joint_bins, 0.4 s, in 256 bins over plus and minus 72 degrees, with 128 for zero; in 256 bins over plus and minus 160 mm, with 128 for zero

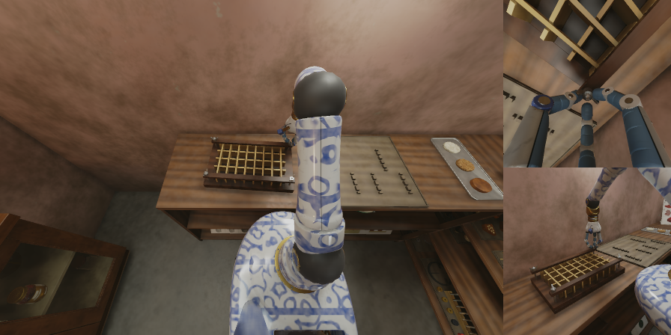R joints -9 39 -19 92 15 52 -21, 566 -36 92, 0 0 -100, 100 9 0, 15, tips 0 -16 145, 17 8 146, -10 6 144. Torso joints 498. Base. Head 0 57. Camera 10 151 729, 54 0 -84, 0 -100 0

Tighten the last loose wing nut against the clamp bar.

119 129 114 132 140 128 183 1 128 132 126 123 125 124 131 127 127 128 128 128 128 128 128
